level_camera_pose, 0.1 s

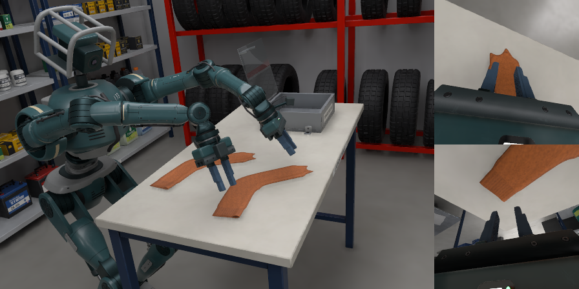R -31 520 993, 28 91 -32, 75 0 66, 30. L 184 526 1203, 51 85 -14, -27 1 -96, 30. Base. Camera 1410, -4 37 93, 99 11 0
R492630498528591468575500566030 L546631551551585486473501404030 B500500500

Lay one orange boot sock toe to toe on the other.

R494631499529590467575499566030 L548632550554583486474501404030
